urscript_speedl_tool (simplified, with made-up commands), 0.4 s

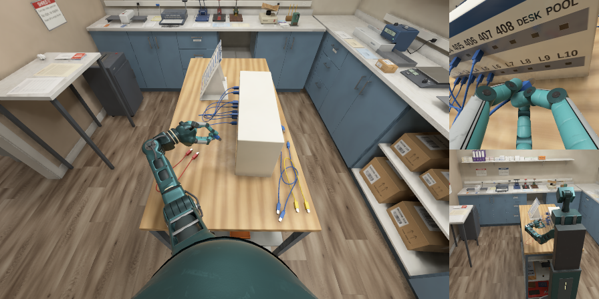R -45 531 518, 86 43 29, -17 77 -62, 9, tips 0 -12 155, -9 -5 134, -13 8 153. Base. Head 0 50. Camera 667, 0 77 64, 100 0 0

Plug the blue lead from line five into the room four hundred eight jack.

speedl(in_tool([0.011, -0.048, 0.025, 0.64, -0.05, -0.04]), a=5)
rq_move(255)
set_thumb([0.000, 0.000, 0.000])
set_index([0.000, 0.000, 0.000])
set_middle([0.000, 0.000, 0.000])
set_base([0.000, 0.000, 0.000])
set_head([0.00, 0.00])
